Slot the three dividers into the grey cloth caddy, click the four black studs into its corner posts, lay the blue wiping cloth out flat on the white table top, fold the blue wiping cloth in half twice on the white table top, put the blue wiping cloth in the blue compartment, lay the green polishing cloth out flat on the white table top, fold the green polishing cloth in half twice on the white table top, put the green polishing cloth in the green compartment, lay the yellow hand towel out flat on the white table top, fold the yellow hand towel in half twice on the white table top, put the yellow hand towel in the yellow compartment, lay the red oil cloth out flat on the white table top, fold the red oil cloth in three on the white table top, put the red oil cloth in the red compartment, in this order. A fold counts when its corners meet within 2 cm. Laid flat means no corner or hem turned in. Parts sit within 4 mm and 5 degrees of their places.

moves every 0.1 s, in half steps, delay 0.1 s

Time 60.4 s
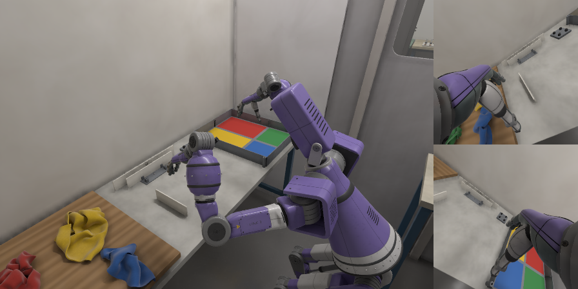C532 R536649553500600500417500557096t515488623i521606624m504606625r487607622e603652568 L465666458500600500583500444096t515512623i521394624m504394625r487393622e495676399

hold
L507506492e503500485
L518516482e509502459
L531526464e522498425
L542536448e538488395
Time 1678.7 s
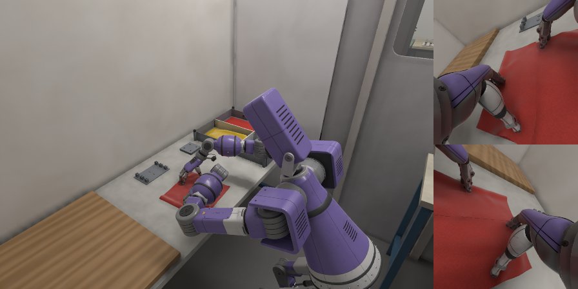C532 R460738539498600500408498461096t515488623i521605625m504607625r488607622e554687538 L471738494499600500600501504096t515513623i521395625m504393625r487393622e472691424

Lm500501500
hold
R502506502
R506506501500506498500t500499499 L496502499500506500500
R513506501500514498500t499498499 L489502498500514500500
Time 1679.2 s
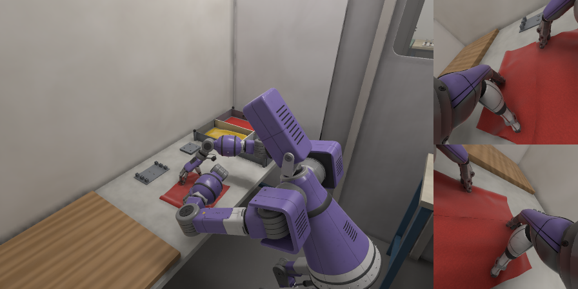C532 R460738539498600500408498461096t515488623i521605625m504607625r488607622e555687538 L471738494499600500600501504096t515512623i521395625m504394625r487393622e472691424

R519506502500522498500t499497498 L481502498500524500500t499499501
R525506503500528498500t500499500e539492528 L477502497500530500500
R529508502502532498500t501501501 L475502497500532500500
R531508499500534498500t501502502m499496501 L473502500500532500500
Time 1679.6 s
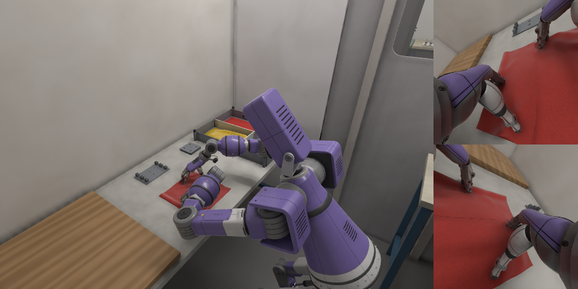C532 R464738539498600500403498476096t514485621i521605625m504608625r488607622e561686543 L467738493499600500599501488096t515513623i521395625m504394625r487393622e469690418

R530508497500534498500t501502502 L471504500500534500500m500499500
R530508497499534496500m499496501 L471504500500534500500e489484461
R530506495499534496500t501503501 L472504502500534500500
R531506491500534498500t501503501m500496500 L472504504500534500500t500498501
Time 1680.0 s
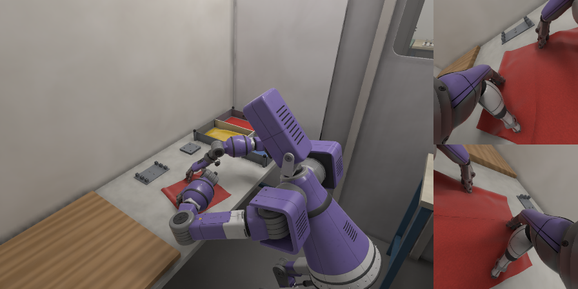C532 R470738539498600500400498500096t514486622i521605625m503607625r488607622e569685547 L462738493499600500593501464096t515513623i521395625m504394625r487393622e467687411

R532506489500534498500 L474502504502534500500
R532506487500534498500 L475502506502532500500
R529506483500534498500m501498501 L475502508500534500500
R527506484500534498500t501501500 L480502511500534500500t499497501
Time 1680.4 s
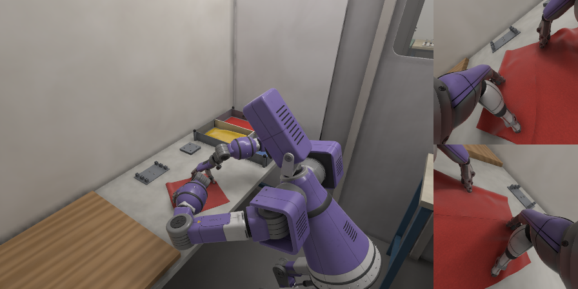C532 R476738537499600501403498525096t515488623i521605625m503605625r488607622e574686549 L457738494499600501582501442096t515513623i521395625m504393625r487393622e466685405

R527506484498534500500 L480502511502532500500
R529506481500532500500t501500500m500498501e504504499 L482504512502530500500e498488492
R526506480500532498500t501498499 L484504512500530500500m500501500
R522506479500532498500t500496498 L486504511500532500500
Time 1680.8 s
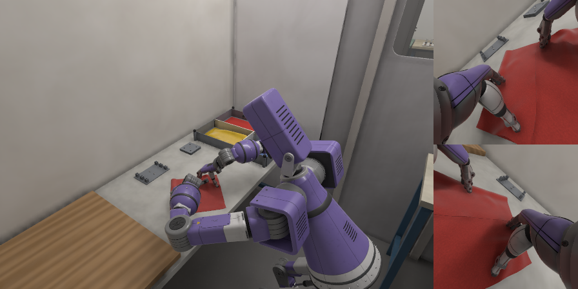C532 R482738533498600501412498548096t515489623i521605625m504606626r488607622e575687549 L453738497499600501565501424096t515512623i521395625m504393625r487393622e466683402

R520506477500530498500t500496498 L487504513500530500500
R521506477500530498500t500499500m500498500 L489504513500530500500m501500501
R521506475498530498500t500502502 L489504515500530500500
R519506475498530498500 L491504516502530500500
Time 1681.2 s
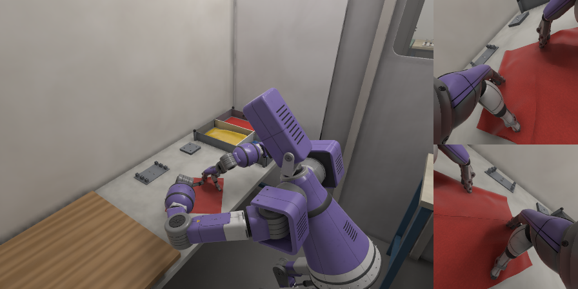C532 R487738528498600502425497567096t515485621i521605625m504607625r488607622e573689547 L450738500499600501546501411096t515512623i521395625m504394625r487393622e465682403

R517506474500530498500t500502501 L493504516502530500500t500499500
R516508472500530498500t500502501m500497501e472508484 L493504516500528500500
R516508472500530498500 L493504516500530500500
R516508472500530498500t501502501m499497501 L497506515500530500500
